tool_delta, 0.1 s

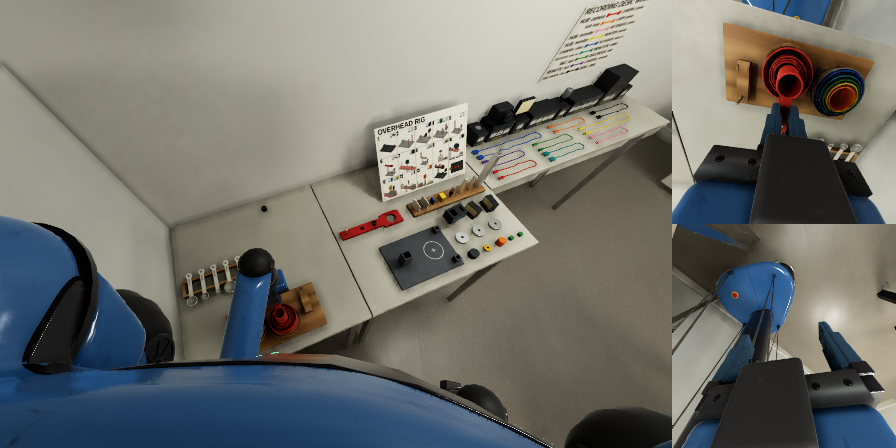R 230 753 -23, 0 100 0, 98 0 -21, 94. L -179 789 234, 0 100 -6, -91 -2 -41, 12. Base. Head 12 58. Camera 927, 0 85 53, 100 0 0

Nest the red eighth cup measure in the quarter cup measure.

R500500500 L501500504500500500495 B500500500
